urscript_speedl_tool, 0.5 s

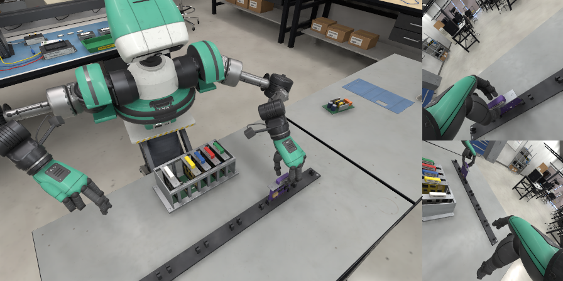R -325 547 378, 1 100 -1, 94 -1 -35, 96, tips 15 -12 123, 24 105 124, 6 106 125, -9 40 66, -21 39 60. L 217 654 534, 0 100 0, -57 0 82, 25, tips 15 -27 124, 24 -67 126, 6 -67 125, -10 -40 66, -21 -39 60. Camera 773, -2 68 74, 100 2 0

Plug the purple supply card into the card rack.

speedl(in_tool([0.000, 0.000, 0.000, 0.00, 0.00, 0.00]), a=5) # right
rq_move(0) # right
set_thumb([0.000, 0.000, 0.000]) # right
set_index([0.000, 0.000, 0.000]) # right
set_middle([0.000, 0.000, 0.000]) # right
set_ring([0.000, 0.000, 0.000]) # right
set_little([0.000, 0.000, 0.000]) # right
speedl(in_tool([0.000, 0.000, 0.000, 0.00, 0.00, 0.00]), a=5) # left
rq_move(221) # left
set_thumb([0.000, -0.012, 0.000]) # left
set_index([0.000, 0.016, 0.000]) # left
set_middle([0.000, 0.015, 0.000]) # left
set_ring([0.000, 0.000, 0.000]) # left
set_little([0.000, 0.000, 0.000]) # left
